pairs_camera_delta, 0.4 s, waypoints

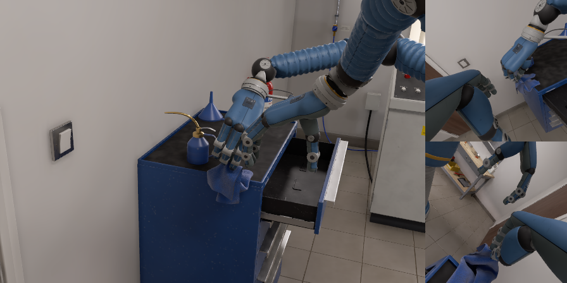R 61 58 1469, -36 87 33, -21 27 -94, 0, tips 28 64 198, 38 87 201, 7 82 199, -22 81 194. L 188 46 1256, -5 89 45, 96 17 -24, 133, tips 27 6 198, 37 -153 200, 7 -155 200, -22 -156 194. Camera 840, 4 -93 -37

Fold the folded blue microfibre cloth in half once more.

R: position x=+20 y=-77 z=+10 rotation rx=-1.8 ry=+9.9 rz=-1.0 grip=+1 thumb thumb_x=+3 thumb_y=+34 thumb_z=-14 index index_x=-2 index_y=-22 index_z=-9 middle middle_x=+1 middle_y=-7 middle_z=-4 | L: position x=-5 y=-9 z=+35 rotation rx=+16.2 ry=-7.8 rz=-2.2 grip=-36 thumb thumb_x=+0 thumb_y=-19 thumb_z=+0 index index_x=+0 index_y=+20 index_z=+0 middle middle_x=+0 middle_y=+20 middle_z=+0 ring ring_x=+0 ring_y=+20 ring_z=+0
